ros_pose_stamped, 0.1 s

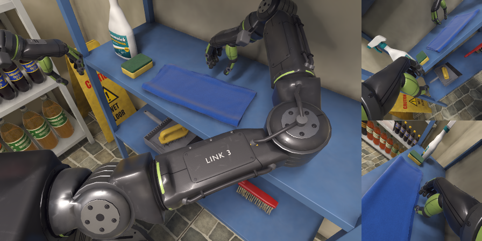R 448 -474 520, 5 7 -100, 67 74 8, 35, tips 15 22 125, 21 71 125, 4 72 125, -13 73 122, -28 74 109. L 426 -50 544, 13 -17 -98, -59 78 -21, 35, tips 15 -22 125, 21 -71 125, 4 -72 125, -13 -72 122, -27 -74 109. Camera -131 -346 938, 67 0 -74, -6 -100 -5
right_pose: {position: {x: 0.4475, y: -0.4737, z: 0.5201}, orientation: {x: 0.359, y: 0.933, z: 0.041, w: 0.012}}
right_gripper: {position: 0.0348}
right_thumb: {thumb_x: 0.0151, thumb_y: 0.0221, thumb_z: 0.1245}
right_index: {index_x: 0.0209, index_y: 0.0714, index_z: 0.1254}
right_middle: {middle_x: 0.0041, middle_y: 0.0724, middle_z: 0.1253}
right_ring: {ring_x: -0.0126, ring_y: 0.0727, ring_z: 0.1217}
right_little: {little_x: -0.0276, little_y: 0.0745, little_z: 0.1094}
left_pose: {position: {x: 0.4264, y: -0.0503, z: 0.5440}, orientation: {x: -0.314, y: 0.943, z: -0.103, w: 0.032}}
left_gripper: {position: 0.0352}
left_thumb: {thumb_x: 0.0150, thumb_y: -0.0216, thumb_z: 0.1246}
left_index: {index_x: 0.0210, index_y: -0.0715, index_z: 0.1251}
left_middle: {middle_x: 0.0042, middle_y: -0.0723, middle_z: 0.1250}
left_ring: {ring_x: -0.0125, ring_y: -0.0724, ring_z: 0.1215}
left_little: {little_x: -0.0274, little_y: -0.0744, little_z: 0.1091}

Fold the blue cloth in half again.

right_pose: {position: {x: 0.4678, y: -0.4296, z: 0.5187}, orientation: {x: 0.340, y: 0.940, z: 0.026, w: 0.005}}
right_gripper: {position: 0.0351}
right_thumb: {thumb_x: 0.0150, thumb_y: 0.0216, thumb_z: 0.1237}
right_index: {index_x: 0.0209, index_y: 0.0715, index_z: 0.1254}
right_middle: {middle_x: 0.0041, middle_y: 0.0720, middle_z: 0.1253}
right_little: {little_x: -0.0275, little_y: 0.0743, little_z: 0.1094}
left_pose: {position: {x: 0.4265, y: -0.0505, z: 0.5439}, orientation: {x: -0.314, y: 0.943, z: -0.103, w: 0.032}}
left_gripper: {position: 0.0357}
left_thumb: {thumb_x: 0.0151, thumb_y: -0.0215, thumb_z: 0.1242}
left_index: {index_x: 0.0211, index_y: -0.0714, index_z: 0.1251}
left_middle: {middle_x: 0.0042, middle_y: -0.0721, middle_z: 0.1255}
left_ring: {ring_x: -0.0120, ring_y: -0.0723, ring_z: 0.1211}
left_little: {little_x: -0.0272, little_y: -0.0740, little_z: 0.1090}
